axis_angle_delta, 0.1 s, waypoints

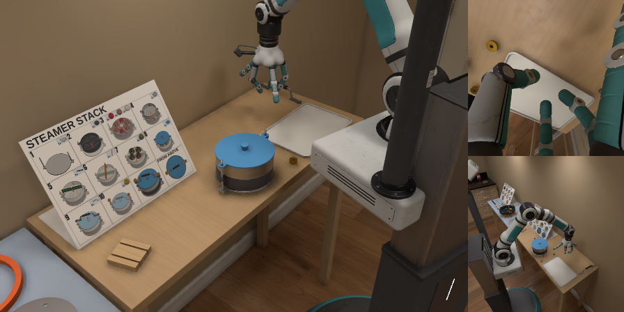R 607 9 1026, -1 1 -100, -10 -99 -1, 38, tips 0 -27 147, 111 -36 131, 15 21 147, -16 22 146, -111 -36 131. Base. Camera -522 874 1763, 68 -44 -58, -55 -83 -2

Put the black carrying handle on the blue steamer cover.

position: 3.6 -4.1 -0.5; rotation: -0.50 -0.50 0.71 0.6; thumb: 0.0 0.0 0.0; index: 0.3 -0.1 -0.3; middle: 0.0 0.0 0.0; ring: 0.0 0.0 0.1; little: -0.2 -0.1 -0.2
base: 0.1 -0.1 0.0
